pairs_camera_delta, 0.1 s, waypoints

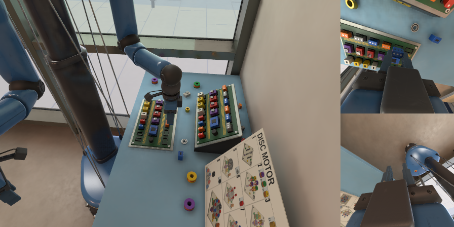R -450 229 582, 0 70 71, -71 -50 49, 30. L -1 19 892, -2 70 72, 0 72 -70, 30. Base. Camera 761, 0 -70 -72

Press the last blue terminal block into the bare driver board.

R: position x=+0 y=+0 z=+0 rotation rx=+0.3 ry=-0.6 rz=-0.5 | L: position x=-23 y=+24 z=+16 rotation rx=-0.4 ry=-1.0 rz=-1.2 grip=-29 | base forward=+0 left=+0 turn_left=+0.0
